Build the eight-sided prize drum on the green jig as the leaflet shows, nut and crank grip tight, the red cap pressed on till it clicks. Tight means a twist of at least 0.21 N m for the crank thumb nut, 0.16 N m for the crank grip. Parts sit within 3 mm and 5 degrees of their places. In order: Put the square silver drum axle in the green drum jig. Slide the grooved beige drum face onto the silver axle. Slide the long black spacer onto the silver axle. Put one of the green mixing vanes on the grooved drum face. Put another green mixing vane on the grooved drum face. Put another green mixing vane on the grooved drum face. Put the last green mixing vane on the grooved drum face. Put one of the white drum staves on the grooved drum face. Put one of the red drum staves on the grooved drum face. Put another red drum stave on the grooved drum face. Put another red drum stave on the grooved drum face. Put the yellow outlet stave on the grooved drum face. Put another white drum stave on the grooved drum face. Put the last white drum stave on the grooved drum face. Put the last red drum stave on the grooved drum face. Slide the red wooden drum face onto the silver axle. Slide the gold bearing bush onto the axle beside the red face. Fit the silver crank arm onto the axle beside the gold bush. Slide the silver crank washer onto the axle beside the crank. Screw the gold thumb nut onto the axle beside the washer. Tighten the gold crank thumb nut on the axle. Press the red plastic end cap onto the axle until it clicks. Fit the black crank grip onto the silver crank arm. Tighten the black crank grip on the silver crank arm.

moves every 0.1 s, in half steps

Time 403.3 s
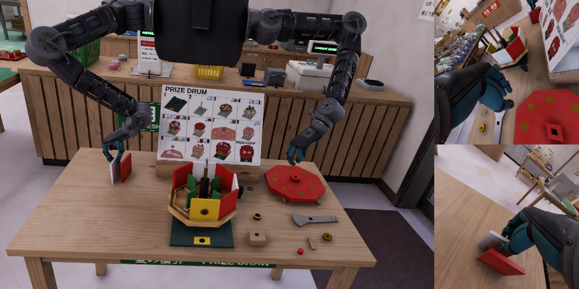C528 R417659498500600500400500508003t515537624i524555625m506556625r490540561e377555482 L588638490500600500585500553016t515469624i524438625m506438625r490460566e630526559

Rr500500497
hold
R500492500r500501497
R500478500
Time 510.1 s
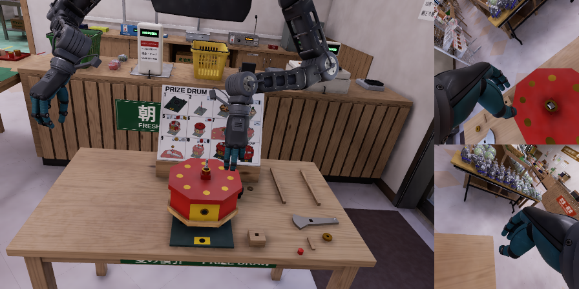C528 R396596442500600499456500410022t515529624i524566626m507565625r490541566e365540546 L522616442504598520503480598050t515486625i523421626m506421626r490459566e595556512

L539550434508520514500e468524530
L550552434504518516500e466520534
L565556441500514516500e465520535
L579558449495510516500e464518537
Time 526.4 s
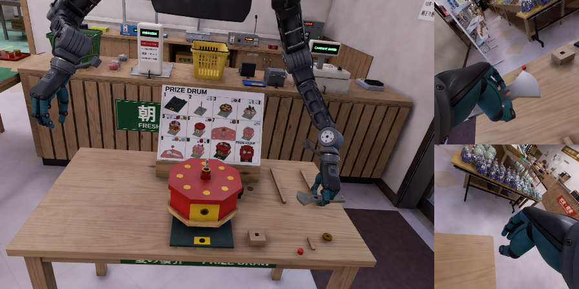C528 R396595442501600499456500410022t515529624i524566626m507565625r490541566e365540546 L602654455486599498491501600016t517475607i518433608m506455563r490457556e583556550

L484438500
L477440500
L471440502
L475450499
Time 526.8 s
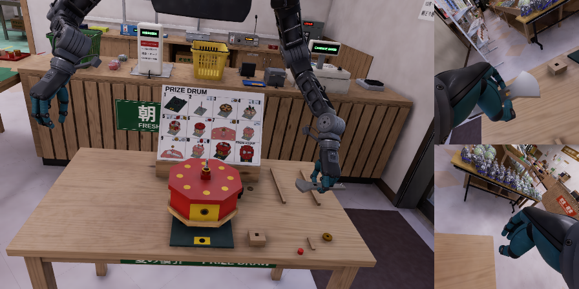C528 R396595442501600499456500410022t515529624i524566626m507565625r490541566e365540546 L598642455487599498492501600016t517475607i518433608m506455563r490457556e581553557

L482466499
L491482499
hold
hold
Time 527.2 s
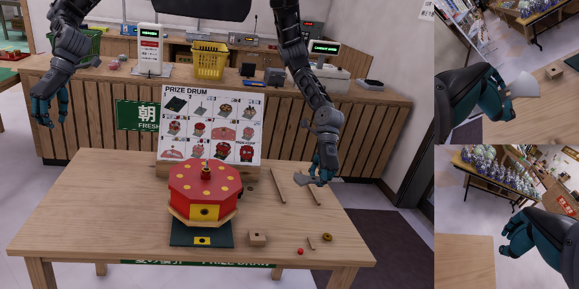C528 R396595442500600499456500410022t515529624i524566626m507565625r490541566e365540546 L596637455487599498492501600016t517475607i518433608m506455563r490457556e580552560

hold
hold
Le522488499
L499500497e559468498
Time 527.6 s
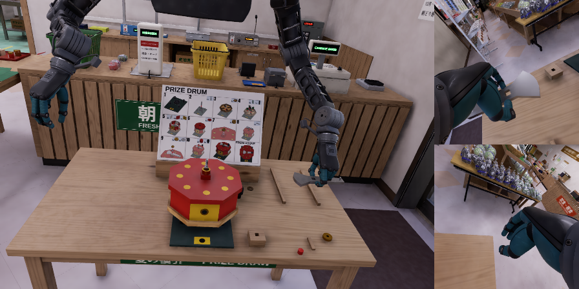C528 R396595442500600499456500410022t515529624i524566626m507565625r490541566e365540546 L595637455486599498492501600016t517475607i518433608m506455563r490457556e581551560

Le587452491
Le591446484
L500498500e580448478
Le572452473
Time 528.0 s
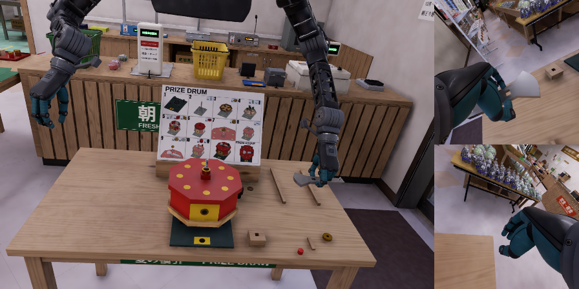C528 R396595442501600499456500410022t515529624i524566626m507565625r490541566e365540546 L595637455487599498492501600016t517475607i518433608m506455563r490457556e598542557

Le562456469
Le553460469
Le545464471
Le538468471
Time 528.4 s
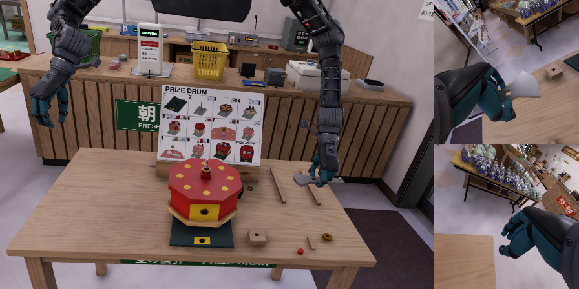C528 R396595442500600499456500410022t515529624i524566626m507565625r490541566e365540546 L595637455487599498492501600016t517475607i518433608m506455563r490457556e609534551

Le533472471
Le530474473
Le527476474
Le522478474
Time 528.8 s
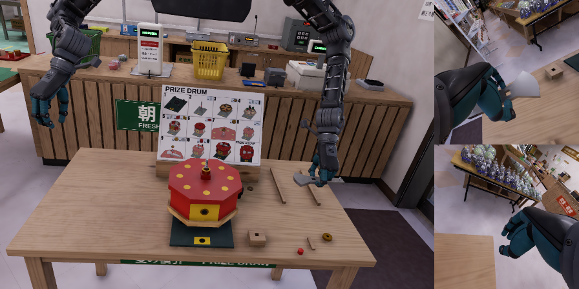C528 R396596442501600499456500410022t515529624i524566626m507565625r490541566e365540546 L595637455487599498492501600016t517475607i518433608m506455563r490457556e615529545

Le521478473
Le521480473
Le521480473
Le519480472
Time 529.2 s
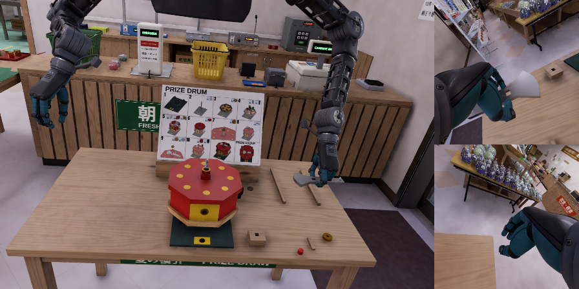C528 R396596442500600499456500410022t515529624i524566626m507565625r490541566e365540546 L595637455487599498492501600016t517475607i518433608m506455563r490457556e619525540

Le517480471
Le516480470
Le517480468
Le516480465
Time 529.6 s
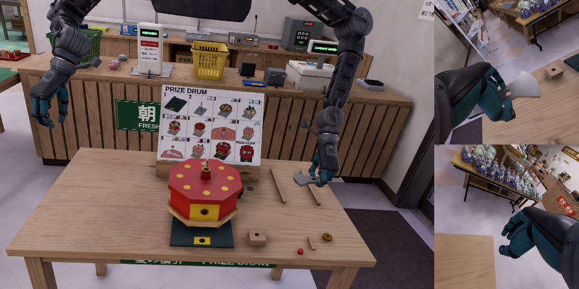C528 R396596442500600499456500410022t515529624i524566626m507565625r490541566e365540546 L595637455487599498492501600016t517475607i518433608m506455563r490457556e622521534

hold
hold
L499500502
hold
hold
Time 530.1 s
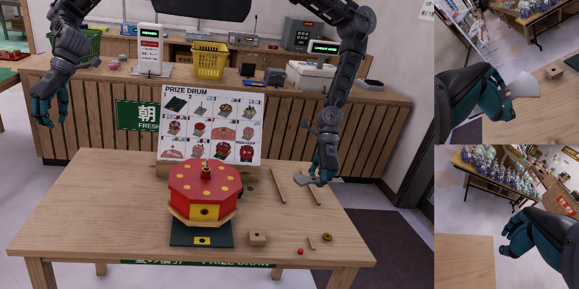C528 R396595442500600499456500410022t515529624i524566626m507565625r490541566e365540546 L595637455486599498491501600016t517475607i518433608m506455563r490457556e624519532

L500486500
L500472500
L496450500
L481438501e523434472
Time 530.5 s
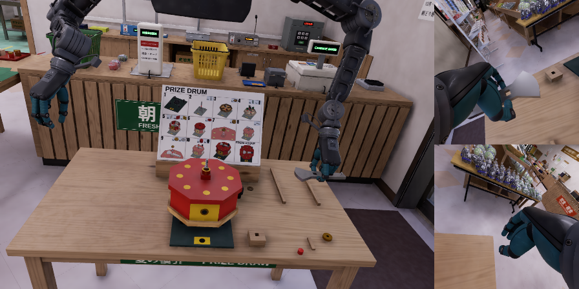C528 R396595442501600499456500410022t515529624i524566626m507565625r490541566e365540546 L595630455486599498491501600016t517475607i518433608m506455563r490457556e626514531

L451434501500502500500e521438461
L424442499
L403456503
L394468503
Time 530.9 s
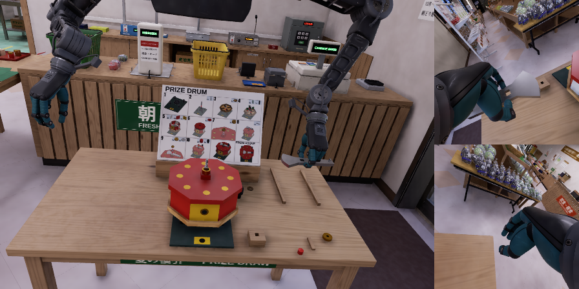C528 R396596442500600499456500410022t515529624i524566626m507565625r490541566e365540546 L579620456487599498492501600016t517475607i518433608m506455563r490457556e629505524

L390480502500502500500
L387486503
L387490503
L387490503500502500500
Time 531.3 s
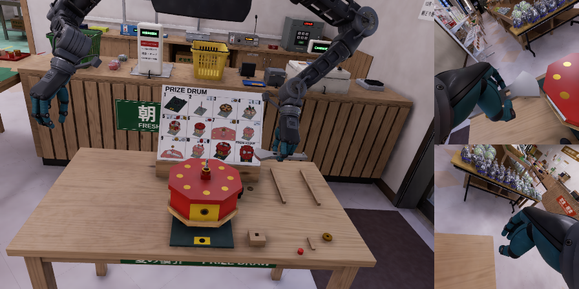C528 R396595442500600499456500410022t515529624i524566626m507565625r490541566e365540546 L559617456487599498493501600016t517475607i518433608m506455563r490457556e624519529

L387494503
L387494503e441594514
L387498503
L388498501500502500500
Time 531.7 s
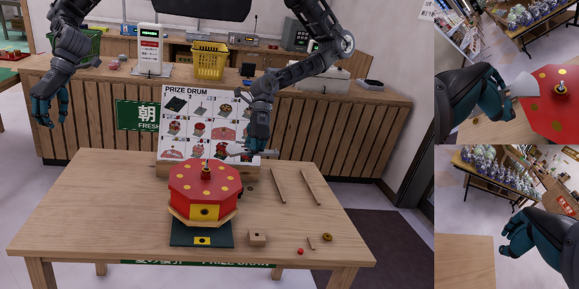C528 R396595442500600499456500410022t515529624i524566626m507565625r490541566e365540546 L534616457487599498493501600016t517475607i518433608m506455563r490457556e612539532

L387504503
L389508504500502500500
L398516503e416566497
L413524502e425552493
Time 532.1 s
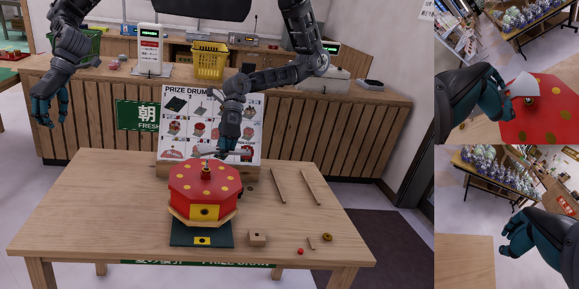C528 R396595442500600499456500410022t515529624i524566626m507565625r490541566e365540546 L512619457488599498494501600016t517475607i518433608m506455563r490457556e594555533

L443528502e447532495
L470528503
L492518502
hold
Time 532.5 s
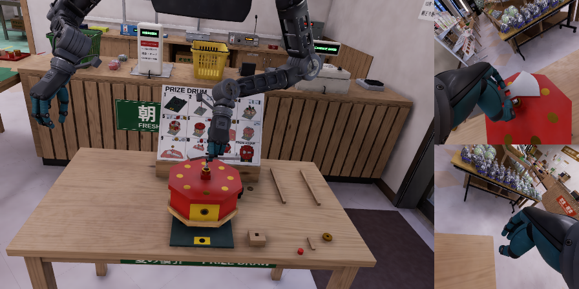C528 R396595442500600499456500410022t515529624i524566626m507565625r490541566e365540546 L506624457488599498494501600016t517475607i518433608m506455563r490457556e587560533

hold
hold
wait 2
L501512498
L501526498
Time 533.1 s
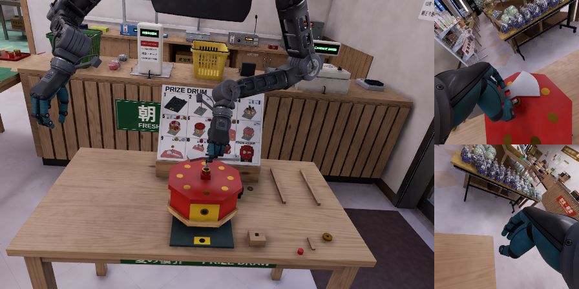C528 R396595442501600499456500410022t515529624i524566626m507565625r490541566e365540546 L506624457487599498494501600016t517475607i518433608m506455563r490457556e586560533

L500536500
L500540500
L500534500
L500524500
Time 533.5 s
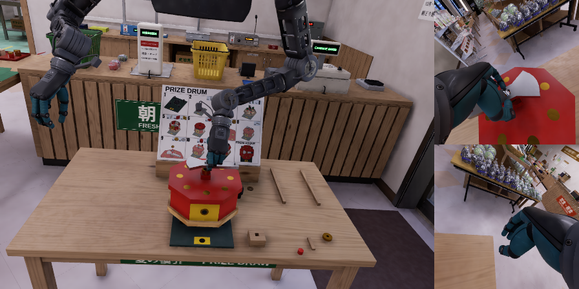C528 R396595442500600499456500410022t515529624i524566626m507565625r490541566e365540546 L506633457487599498494501600016t517475607i518433608m506455563r490457556e584561533

L500514500
L500514500
L500512500500496500500
L500510500500494500500
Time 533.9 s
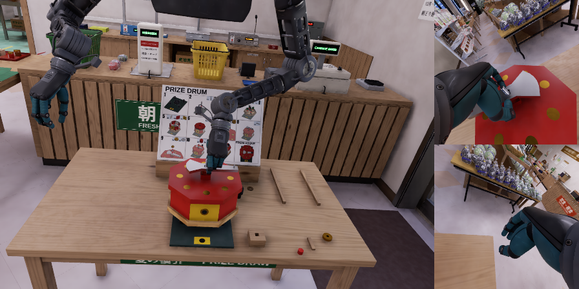C528 R396595442500600499456500410022t515529624i524566626m507565625r490541566e365540546 L506636457487599498493501600016t517475607i518433608m506455563r490457556e583561533

hold
hold
L500502500t500495498i500507498
Lt500498499i500502499
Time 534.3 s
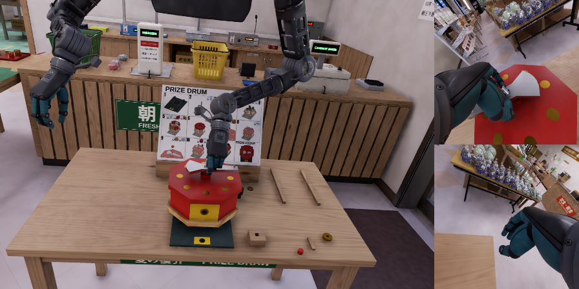C528 R396595442500600499456500410022t515529624i524566626m507565625r490541566e365540546 L506636457487599498492501600016t517475607i518433608m506455563r490457556e582561533

Lt500501500i500499500
Lt499504501i500497500
Lt499506501i500495500
Lt498508500i499491499m500501505r500502504
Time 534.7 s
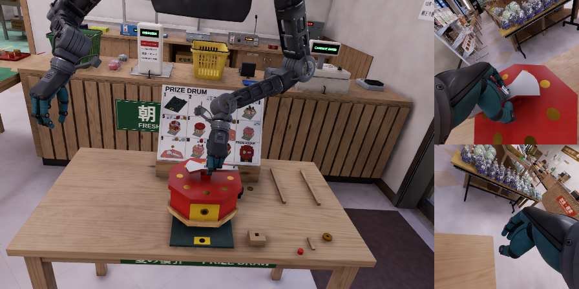C528 R396596442500600499456500410022t515529624i524566626m507565625r490541566e365540546 L506636457488599498492501600021t516479608i517430608m506455563r490457556e582561533

Lt500504499i499494499m500502507r500501505
Lt500501499m500502508r500501505
L500498500t501497499i500501500m500500507r500501507
L500484500t500497499i500503499m500499504r500501504
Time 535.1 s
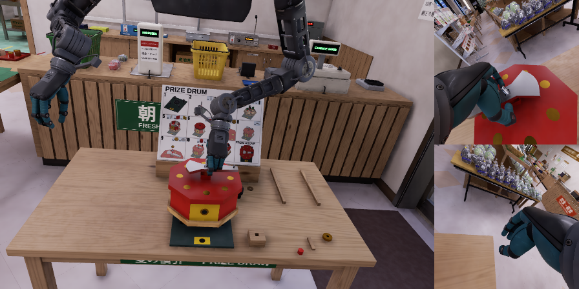C528 R396595442500600499456500410022t515529624i524566626m507565625r490541566e365540546 L506636457487599498492501600026t516481606i516424607m506457573r490460564e582561533

L500468500t500497500i500503500r500501503e512496495
L502446501t500498500i500502500
L503434502r500500501
L511442509500502500500t500499500i500502500r500499500
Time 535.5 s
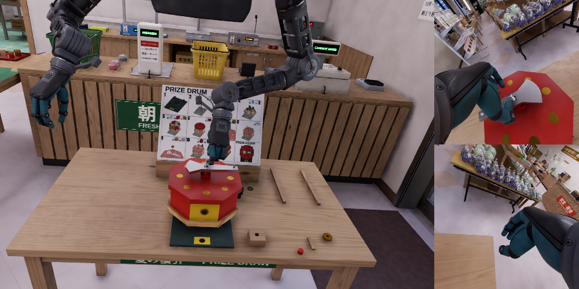C528 R396595442501600499456500410022t515529624i524566626m507565625r490541566e365540546 L507624458487599498492501600022t516479606i517427607m506456574r490460566e585560534

L519460518500506500500t500501500i500500501
L530476527500510500500t500498500i500503500m500500499r500500499
L537484531500516500500t501500500i500499500m499500500r500500501
L548496540500528500500
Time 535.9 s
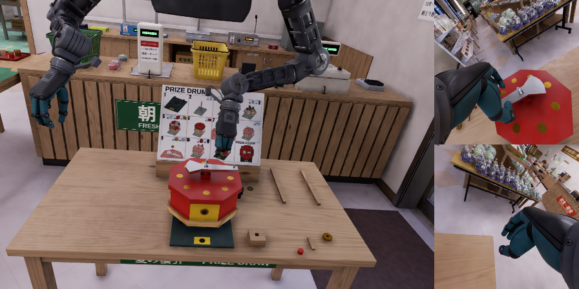C528 R396595442501600499456500410022t515529624i524566626m507565625r490541566e365540546 L513620463487599499501501600021t517478606i517428608m506456574r490460566e594554536

L559504549500538500500t500501500m500500501r500500501
L568512554500546500500
L569518557502552501500e592402461
L567522556502552501500e576406457
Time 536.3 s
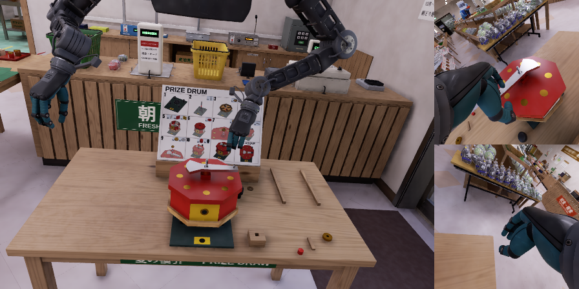C528 R396595442501600499456500410022t515529624i524566626m507565625r490541566e365540546 L524622473488599503529501596022t516479606i517427608m506456574r490459566e613538532

L563524551502548501500
L546520541502536501500
L529514526500524500500
L513506513
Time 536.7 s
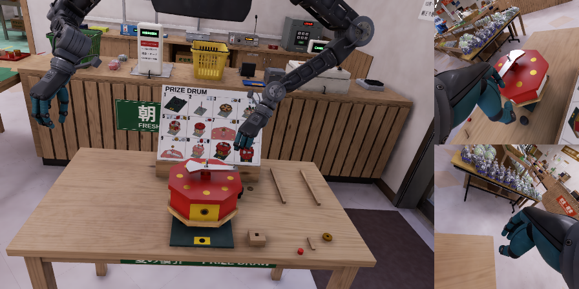C528 R396596442501600499456500410022t515529624i524566626m507565625r490541566e365540546 L534626482489599506554501584022t516479606i517427608m506456574r490459566e621525526

hold
hold
hold
Le498504508
L498500499e493508528
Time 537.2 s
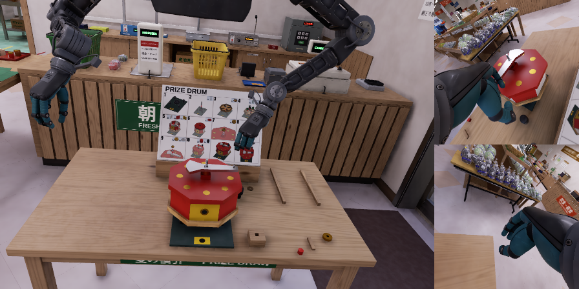C528 R396595442501600499456500410022t515529624i524566626m507565625r490541566e365540546 L535626482489599506554501584022t516479606i517427608m506456574r490459566e622525527

Le488512548
Le482514559
Le478516561
L503500499e475514562
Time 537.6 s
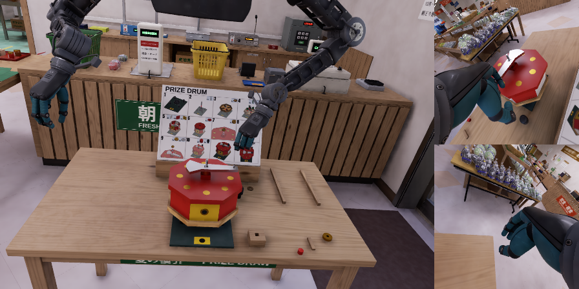C528 R396595442501600499456500410022t515529624i524566626m507565625r490541566e365540546 L534626482489599507554500584022t516479606i517427608m506456574r490459566e618528537

Le472516560
Le469516561
Le465516560
Le461516558
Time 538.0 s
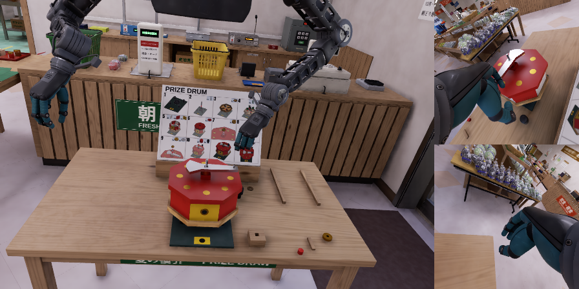C528 R396595442501600499456500410022t515529624i524566626m507565625r490541566e365540546 L535626482489599507555501584022t516479606i517427608m506456574r490459566e612531549

Le457516558
Le450518557
Le445518558
Le439518557
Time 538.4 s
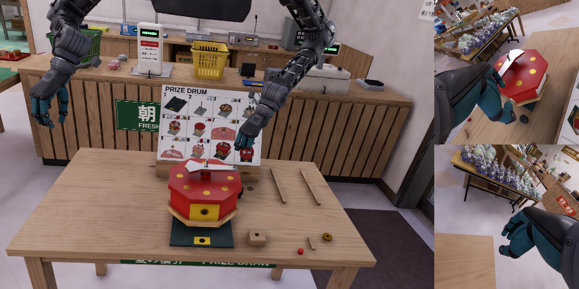C528 R396595442501600499456500410022t515529624i524566626m507565625r490541566e365540546 L535626482489599507555500584022t516479606i517427608m506456574r490459566e603534561

Le432518557
Le425518553
Le444512537
hold
